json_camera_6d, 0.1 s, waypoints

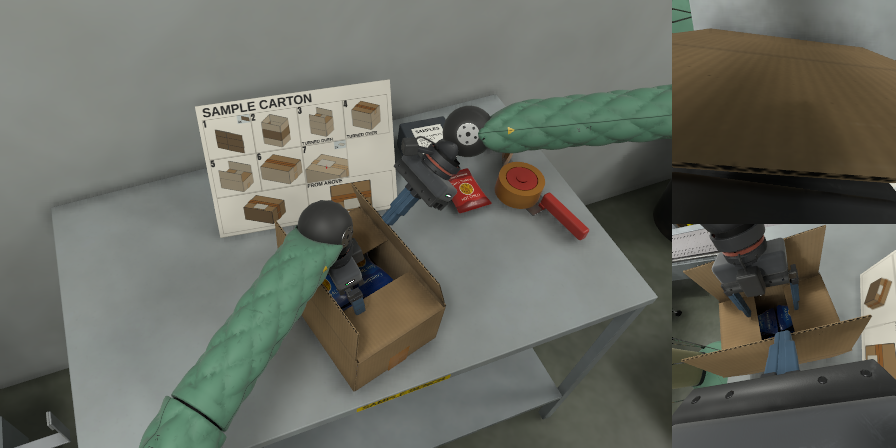R 101 -12 1106, -62 71 34, -51 -69 51, 0. L 17 111 1131, 16 51 85, -43 -73 52, 110. Base. Camera 1110, 2 -60 -80
{"right": {"position": [0.101, -0.012, 1.106], "rotation": [-0.597, -0.140, -0.790, -0.513, -0.690, 0.511], "gripper": 0.000}, "left": {"position": [0.017, 0.111, 1.131], "rotation": [-0.887, 0.451, -0.103, -0.434, -0.733, 0.523], "gripper": 0.110}, "base": [0.000, 0.000, 0.000]}

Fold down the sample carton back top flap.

{"right": {"position": [0.081, 0.008, 1.109], "rotation": [-0.603, -0.136, -0.786, -0.512, -0.690, 0.512], "gripper": 0.001}, "left": {"position": [0.016, 0.112, 1.131], "rotation": [-0.888, 0.446, -0.115, -0.435, -0.731, 0.526], "gripper": 0.110}, "base": [0.001, 0.000, 0.000]}
